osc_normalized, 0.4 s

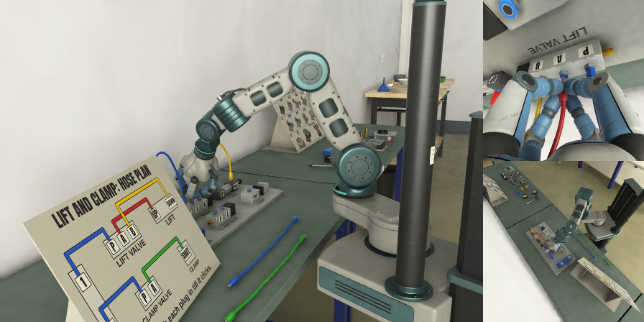R 629 198 82, 53 -5 -85, 64 68 36, 7, tips 0 -14 155, 13 0 156, 0 12 156, -14 0 156. Base. Camera -464 916 521, 74 -62 -26, -65 -76 -3

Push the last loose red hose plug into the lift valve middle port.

[0.002, 0.006, -0.024, 0.011, 0.077, 0.012, 1.00, 0.000, 0.000, 0.000, 0.000, 0.000, 0.000, 0.000, 0.000, 0.000, 0.000, 0.000, 0.000, 0.000, 0.000, 0.000]
